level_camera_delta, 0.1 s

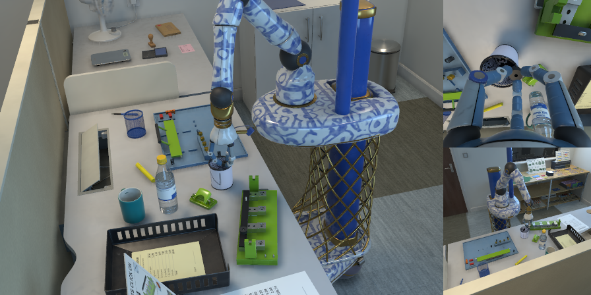R -51 982 1445, -2 100 2, -46 1 -89, 18, tips 0 -18 146, 14 8 146, -15 9 146. Base. Camera 1106, -3 54 84, 100 6 0

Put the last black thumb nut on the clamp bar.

R511500480499456499486t500510495i489492494m511491494 B500500500
